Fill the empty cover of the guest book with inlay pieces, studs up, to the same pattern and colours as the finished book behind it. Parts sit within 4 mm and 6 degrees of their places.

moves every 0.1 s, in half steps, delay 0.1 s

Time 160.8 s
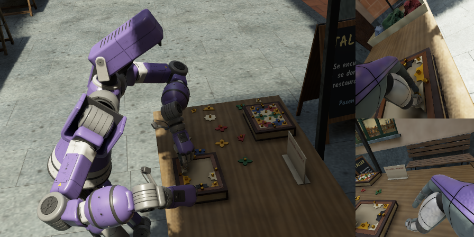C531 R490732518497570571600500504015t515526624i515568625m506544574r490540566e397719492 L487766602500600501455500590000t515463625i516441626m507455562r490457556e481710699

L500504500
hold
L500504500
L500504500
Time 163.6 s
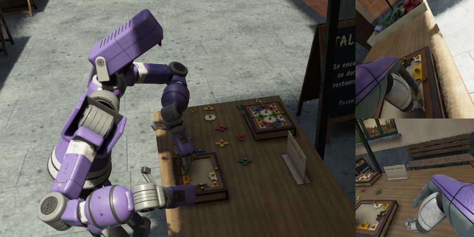C531 R490732518497570571600500504015t515526624i515568625m506544574r490540566e397719492 L487768602500600501455500590009t515469625i516436626m507455564r490459558e481712699

Lm500500505r500501505
L500498500m500499504r500501505e504494500
L500496500m500500502e506492500
L500492500m500500502
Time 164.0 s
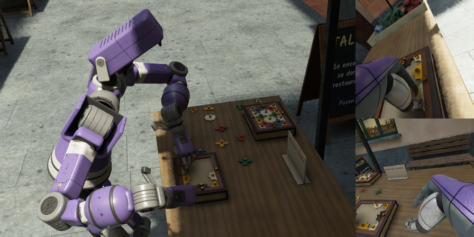C531 R490732518497570571600500504015t515526624i515568625m506544574r490540566e397719492 L487768603500600501455500589008t515469625i515437626m507456571r490460565e481711699

L500488500m499500502
L500484500
L500484500
L500482500m500500501
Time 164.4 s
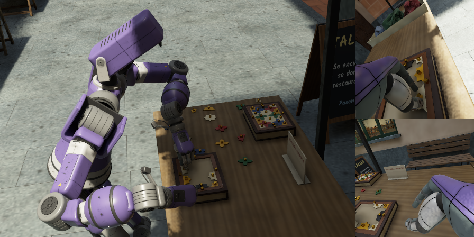C531 R490732518497570571600500504015t515526624i515568625m506544574r490540566e397719492 L486766603500600501455500590008t515469625i515437626m506456573r490459566e482710699

L500486500
L500492500
hold
hold
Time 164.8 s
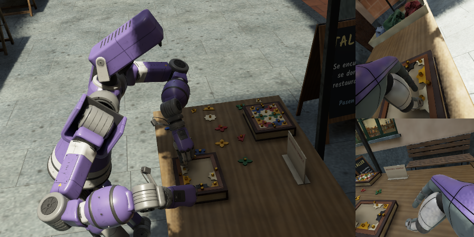C531 R490732518497570571600500504015t515526624i515568625m506544574r490540566e397719492 L487763603500600500455500589008t515469625i515437626m506456574r490459566e482708699

L501496516
L502490536t500503500i500496500
L504488558498502500500
L505488573498504502500
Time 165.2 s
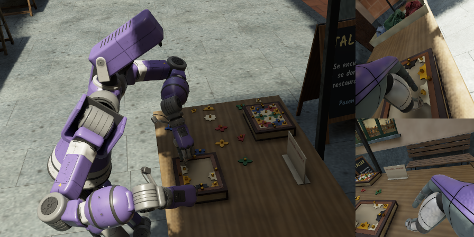C531 R490732518497570571600500504015t515526624i515568625m506544574r490540566e397719492 L487762608500600500456500590010t515471625i515436626m506456574r490459566e480706703

L507492583
L508498589500502500500e425456569
L508500591500504500500
L508498593
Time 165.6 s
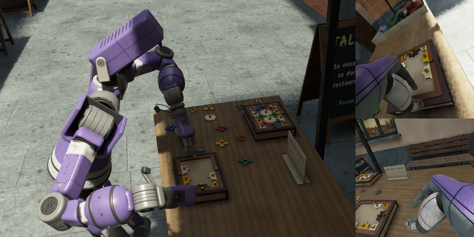C531 R490732518497570571600500504015t515526624i515568625m506544574r490540566e397719492 L488760626500600499458501591013t515472625i515434626m506456574r490459566e466698718

L508498593502502500500
L508500593502502500500
L506500593500504500500
L506500593
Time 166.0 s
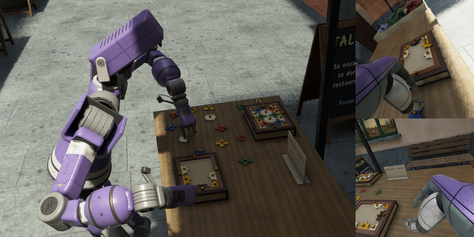C531 R490732518497570571600500504015t515526624i515568625m506544574r490540566e397719492 L490760645500600500459500591013t515472625i515434626m506456574r490459566e447692728

L508500591502504500500
L508500591502504502500
L508502591
L508502591500504500500
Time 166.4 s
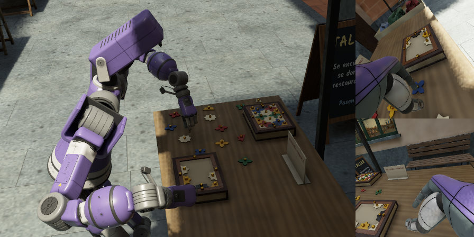C531 R490732518497570571600500504015t515526624i515568625m506544574r490540566e397719492 L491760665500600500461500592013t515472625i515434626m506456574r490459566e432688732

L508502591
L508500591502504500500
L506498591502504500500
L506498591
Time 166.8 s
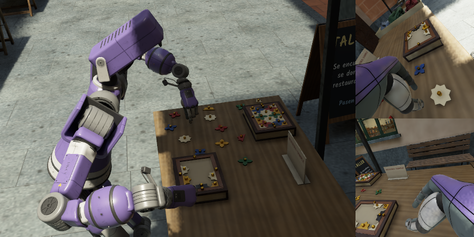C531 R490732518497570571600500504015t515526624i515568625m506544574r490540566e397719492 L493760684500600500464500593013t515472625i515434626m506456574r490459566e424686733

L508500591500504500500
L508502593
L508506593502504500500
L508510591
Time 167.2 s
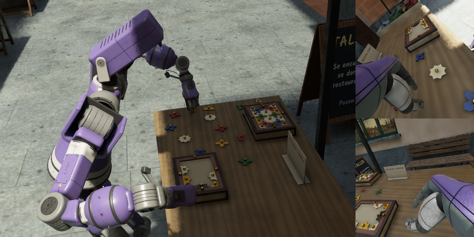C531 R490732518497570571600500504015t515526624i515568625m506544574r490540566e397719492 L494760704500600499466501594013t515472625i515434626m506456574r490459566e421686733

L508516589502504502500
L508520591
L506524589500502500500
L504524584500502500500
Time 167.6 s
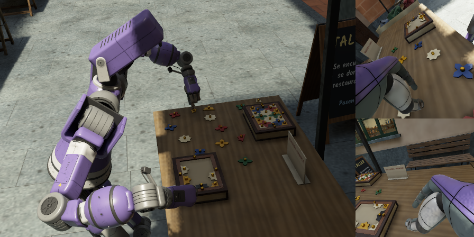C531 R490732518497570571600500504015t515526624i515568625m506544574r490540566e397719492 L496764723500600499468500595013t515472625i515434626m506456574r490459566e426687733

L503528572502502500500
L504530556502502500500
L504528536502502500500
L502524524e528504494
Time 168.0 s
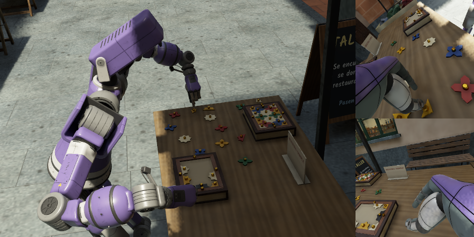C531 R490732518497571571600500504015t515526624i515568625m506544574r490540566e397719492 L497769737500600499470501595013t515472625i515434626m506456574r490459566e434690732

L501514512
hold
hold
hold
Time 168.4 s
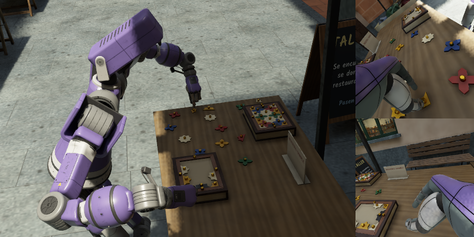C531 R490732518497570571600500504015t515526624i515568625m506544574r490540566e397719492 L497772739500600500470500595013t515472625i515434626m506456574r490459566e438690731

L502506500
L502514502
L502520502
L502524502
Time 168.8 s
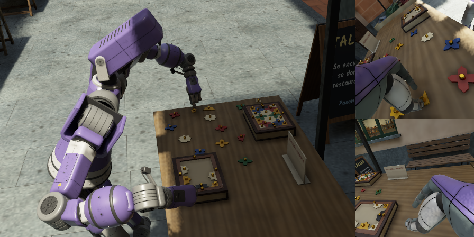C531 R490732518497570571600500504015t515526624i515568625m506544574r490540566e397719492 L497774739500600500470500595013t515472625i515434626m506456574r490459566e439691731

L502524502
L502522502
L500518500
L500512500
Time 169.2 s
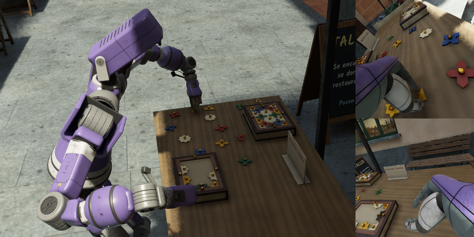C531 R490732518497570571600500504015t515526624i515568625m506544574r490540566e397719492 L498779740500600500470500595013t515472625i515434626m506456574r490459566e442693730

hold
L500502500
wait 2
Lt500495500i500505500
Lt500493500i500507500
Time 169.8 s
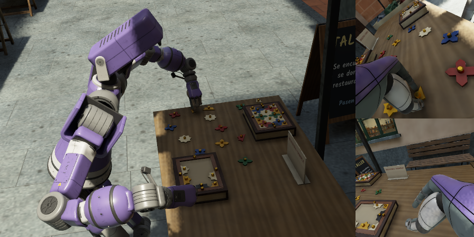C531 R490732518497570571600500504015t515526624i515568625m506544574r490540566e397719492 L497780740500600500470500595013t515472625i515434626m506456574r490459566e443694729

Li501507500
Lt500494499i501508499
Lt500495500i501507500
Lt500498499i500503499
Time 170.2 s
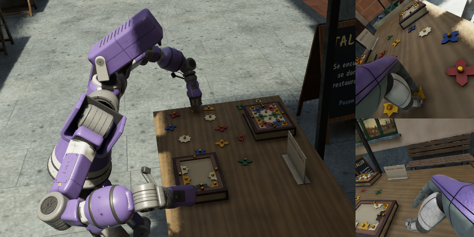C531 R490732518497570571600500504015t515526624i515568625m506544574r490540566e397719492 L497780740500600500470500595003t515466625i516441626m506456574r490459566e443694729

Lt501494498i501506497m500500499r500500499
Lt501490497i502510496m500500497r500500497
Lt501490497i502509497
Li501509497m500500497r500500497
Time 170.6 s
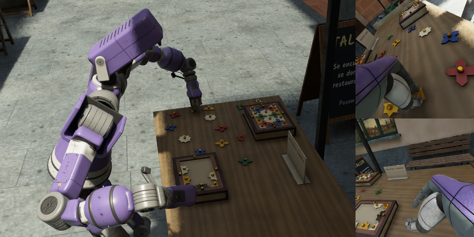C531 R490732518497570571600500504015t515526624i515568625m506544574r490540566e397719492 L497780740500600500470500595001t515465624i516443625m506456573r490459565e443694729

Lm500500497r500500497
Lm500500497
Lm500500497r500499497
L500498500
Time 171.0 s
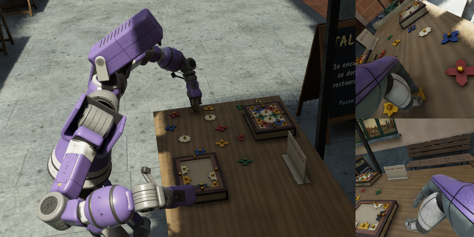C531 R490732518497570571600500504015t515526624i515568625m506544574r490540566e397719492 L497780740500600500470500595001t515465624i516443626m506456569r490459561e443694729

L500484500m500500497r500499497
L500464498
L499442490
L497430478m500500497r500499498
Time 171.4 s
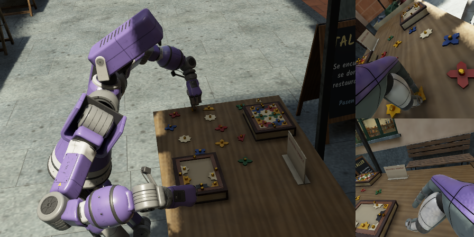C531 R490732518497570571600500504015t515526624i515568625m506544574r490540566e397719492 L498776740500600500470500595001t515465624i516443626m506455566r490458558e441692730

L495432456
L494446433500502500500
L493466417
L492486413e464500504
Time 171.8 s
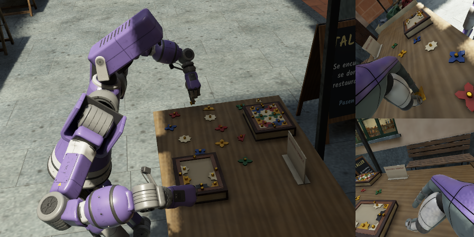C531 R490732518497570571600500504015t515526624i515568625m506544574r490540566e397719492 L497763730500600501471499596001t515465624i516443626m506455564r490457556e430687732

L490494411498502500500e470502502
L490496409e478500501
L492494407498502500500e486496499
L492498407e494498500
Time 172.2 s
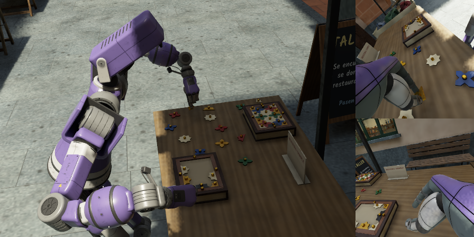C531 R490732518497570571600500504015t515526624i515568625m506544574r490540566e397720491 L495760712500600501472499596001t515465624i516443626m506455563r490457556e423687733

L492498411498502500500e500500500
L490498409e504500500
L488500409500502500500e510502501
L488500409
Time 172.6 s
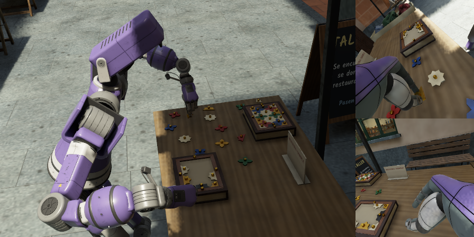C531 R490732518497571571600500504015t515526624i515568625m506544574r490540566e397720491 L493760692500600500473500596001t515465624i516443626m506455563r490457556e423686733

L490500411498502500500
L492500411498502500500
L492500409
L492500407498502500500e551506493
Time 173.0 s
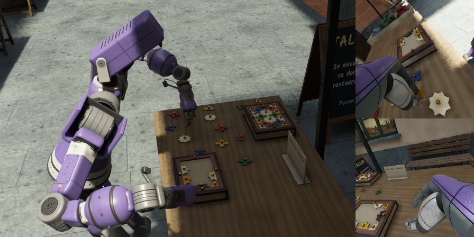C531 R490732518497571571600500504015t515526624i515568625m506544574r490540566e397720491 L491760673500600501474499597001t515465624i516443626m506455563r490457556e428688733

L492500411e557504492
L492500411500502500500
L490500409500502500500
L490498411
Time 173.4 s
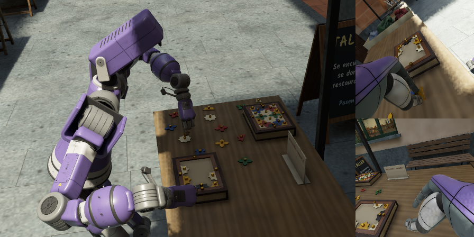C531 R490732518497571571600500504015t515526624i515568625m506544574r490540566e397719492 L489760653500600501475499597001t515465624i516443626m506455563r490457556e440689731

L490500409498502500500
L490502407
L490502409500502500500
L488504411
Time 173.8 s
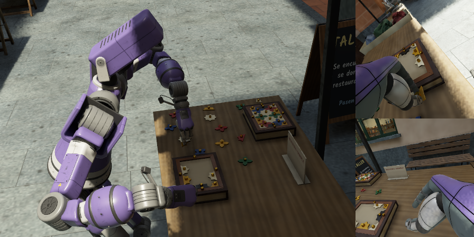C531 R490732518497571571600500504015t515526624i515568625m506544574r490540566e397719492 L487760634500600500477500597001t515465624i516443626m506455563r490457556e457692724

L491510425e567522450
L494520441e553524455
L498524464
L497526478
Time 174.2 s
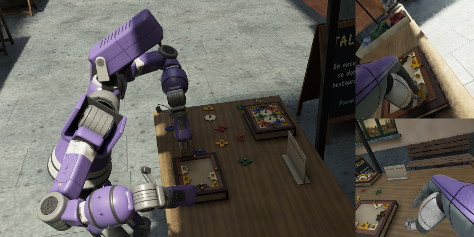C531 R490732518497571571600500504015t515526624i515568625m506544574r490540566e397719492 L485763618500600501477499597001t515465624i516443626m506455563r490457556e472698714

L499514490
hold
hold
hold
L502502500
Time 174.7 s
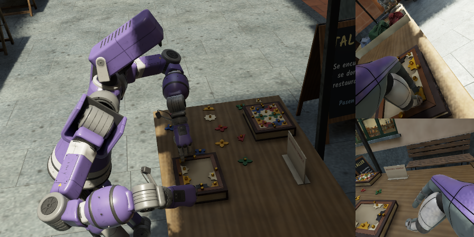C531 R490732518497571571600500504015t515526624i515568625m506544574r490540566e397719492 L485766615500600500477500597001t515465624i516443626m506455563r490457556e474701711

L504504498500498500500
L504506498
L502506500
L500506500
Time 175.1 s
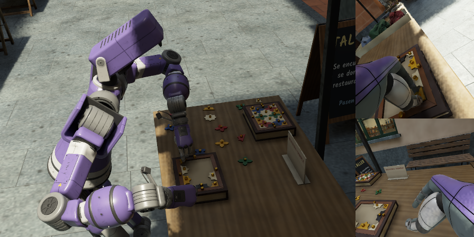C531 R490732518497570571600500504015t515526624i515568625m506544574r490540566e397719492 L486767615500600500476500597001t515465624i516443626m506455563r490457556e474701711

L500504500
L500504500
hold
L498502500
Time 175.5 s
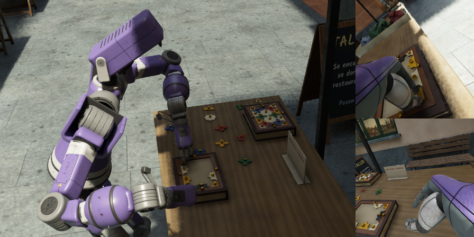C531 R490732518497570571600500504015t515526624i515568625m506544574r490540566e397719492 L486768615500600500476500597001t515465624i516443626m506455563r490457556e474702711

L498502500
L500504502
L500504502
hold
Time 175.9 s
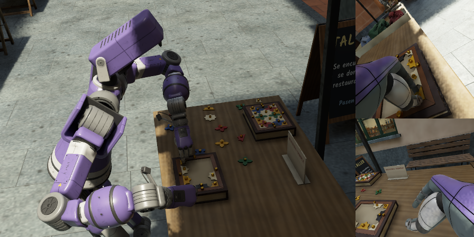C531 R490732518497570571600500504015t515526624i515568625m506544574r490540566e397719492 L485768615500600500476500597001t515465624i516443626m506455563r490457556e474702711

L500502500
hold
hold
L500500500
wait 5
Lt501495499i501505499
Lt500499500i500501500
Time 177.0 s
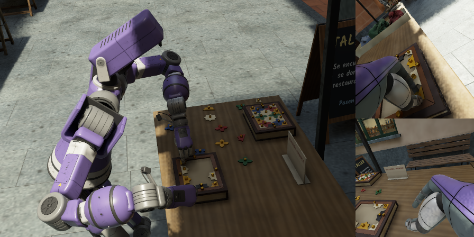C531 R490732518497570571600500504015t515526624i515568625m506544574r490540566e397719492 L485769615500600500476500597001t515465624i516443626m506455563r490457556e474702711

Lt500501500i500499500
Lt500502500i500499500
L500500500t500503500i500498500
Lt500503500i499498500
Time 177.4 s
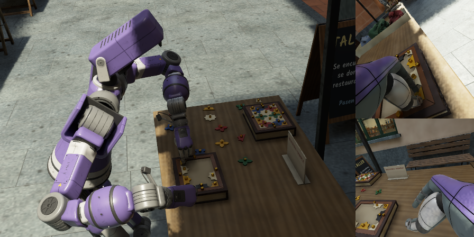C531 R490732518497570571600500504015t515526624i515568625m506544574r490540566e397719492 L485769615500600500476500597003t515466625i516441626m506455563r490457556e474702711

Lt500504500i499497499
hold
Lt500501500m500500501
Lt500499500m500501505r500502505
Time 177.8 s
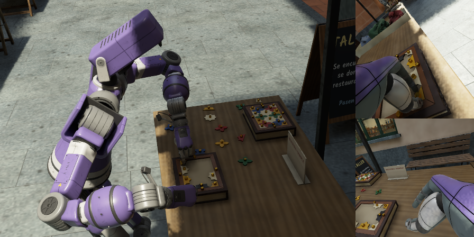C531 R490732518497570571600500504015t515526624i515568625m506544574r490540566e397719492 L485769615500600500476500597008t515470625i515439625m506455563r490457556e474702711

Lm500501504r500501505
L500498500m500502505r500500506
L500494500m500500506r500501505
L500492500r500501505
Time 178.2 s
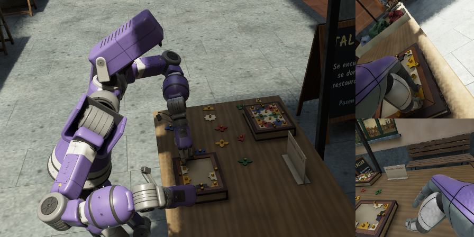C531 R490732518497570571600500504015t515526624i515568625m506544574r490540566e397719492 L485769615500600500476500597007t515469625i515437625m506457568r490458561e474702711

L500490500
L500486500m500500502
L500482500m500500502
L500482500
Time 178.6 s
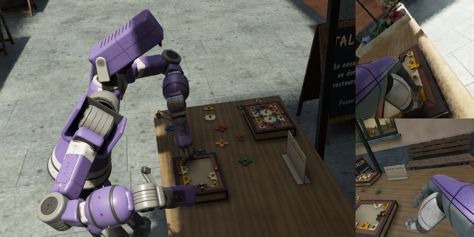C531 R490732518497570571600500504015t515526624i515568625m506544574r490540566e397719492 L485766615500600500476500597007t515469625i515437625m506457573r490459566e474701711

L500488500
hold
L500498500
hold
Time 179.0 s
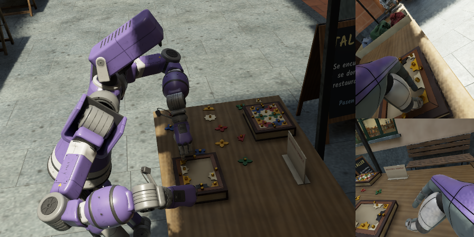C531 R490732518497570571600500504015t515526624i515568625m506544574r490540566e397719492 L485764615500600500476500597007t515469625i515437625m507457574r490459566e474700711

hold
L505494516500498500500t500504500i500497500
L510488535498496500500
L512486557498496498500t500503500i500497500
L515490571500494500500
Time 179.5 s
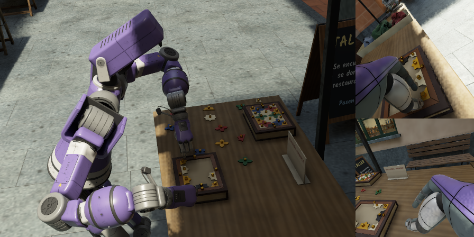C531 R490732518497570571600500504015t515526624i515568625m506544574r490540566e397719492 L486762619500600500475500597011t515472625i515435625m506457574r490459566e471698715

L521492584500494500500
L524494590500494500500
L524496594500494500500
L524498594500494500500
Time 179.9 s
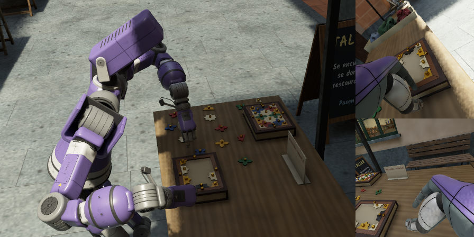C531 R490732518497570571600500504015t515526624i515568625m506544574r490540566e397719492 L490760635501600499471501596012t515473625i515434625m506457574r490459566e456693725

L522498592502494500500
L522498592502494500500
L524500594502494500500
L524502594500494500500
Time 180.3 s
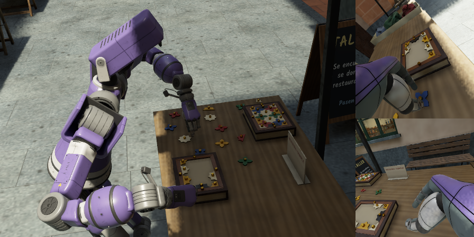C531 R490732518497570571600500504015t515526624i515568625m506544574r490540566e397719492 L495760655501600500467501594012t515473625i515434625m506457574r490459566e441690730

L524502592500494500500
L522502592502494500500
L522500592502494500500
L524500592500494502500
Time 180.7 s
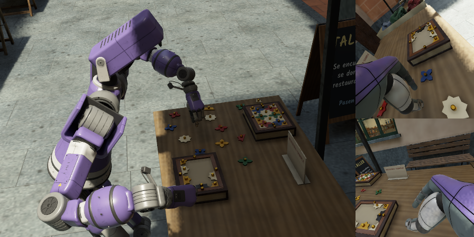C531 R490732518497570571600500504015t515526624i515568625m506544574r490540566e397719492 L500760675501600500462501593012t515473625i515434625m506457574r490459566e432688732

L524500590500494500500
L524502592502494500500
L524502594502494500500
L524502592500494500500
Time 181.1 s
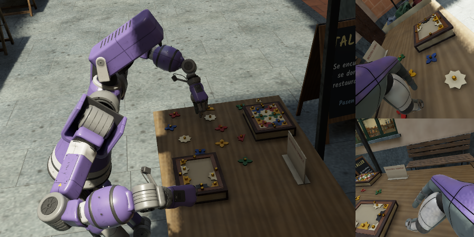C531 R490732518497570571600500504015t515526624i515568625m506544574r490540566e397719492 L505760694501600499458501591012t515473625i515434625m506457574r490459566e430687732

L524504590500492500500
L524506592502492500500
L522512590502494500500
L522518590502494500500
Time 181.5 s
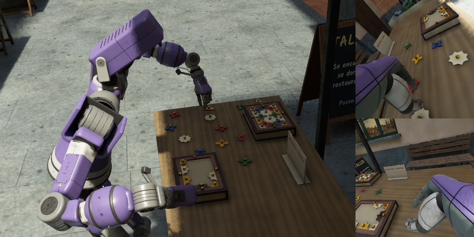C531 R490732518497570571600500504015t515526624i515568625m506544574r490540566e397719492 L510761714500600499454501589012t515473625i515434625m506457574r490459566e433688732

L522522588502494500500e549508491
L522524586502494500500e559510486
L521526572502494500500
L514534559502494500500
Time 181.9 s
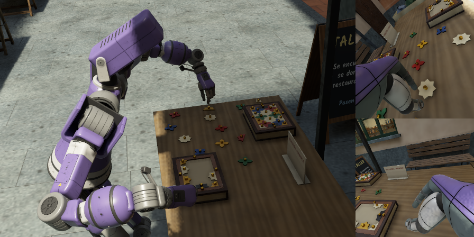C531 R490732518497571571600500504015t515526624i515568625m506544574r490540566e397719492 L515765732501600499450501587012t515473625i515434625m506457574r490459566e443690730

L509530539
L506524524
L503516512
hold
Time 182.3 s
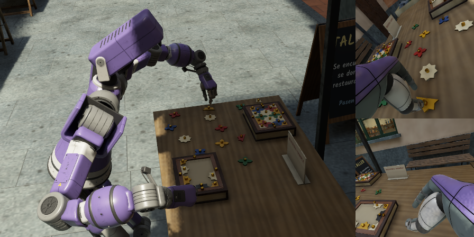C531 R490732518497571571600500504015t515526624i515568625m506544574r490540566e397719492 L517771742501600500448501586012t515473625i515434625m506457574r490459566e452696726

hold
hold
L500506502
L500514502
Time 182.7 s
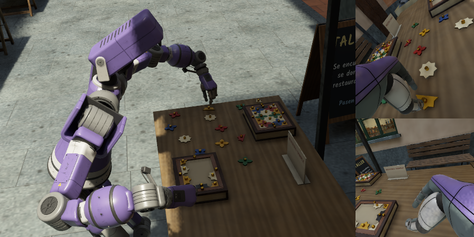C531 R490732518497570571600500504015t515526624i515568625m506544574r490540566e397719492 L517772742501600500448500585012t515473625i515434625m506457574r490459566e453696726

L500520500
L500524502e509524493
L500526500e511528491
L500524500e509522491
